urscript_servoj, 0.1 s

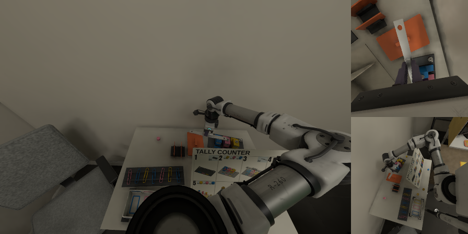R joints 72 104 -106 107 -81 71 -45, 690 -175 121, 0 0 -100, 97 -24 0, 11. Torso joints 679. Base. Camera 251 2 693, 71 2 -71, 2 -100 0
servoj([1.2631, 1.8113, -1.8473, 1.8725, -1.4118, 1.2379, -0.7840])
rq_move(228)
set_torso([0.679])
set_base([0.000, 0.000, 0.0000])

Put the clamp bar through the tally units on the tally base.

servoj([1.3037, 1.7927, -1.8587, 1.7780, -1.4051, 1.2457, -0.9167])
rq_move(255)
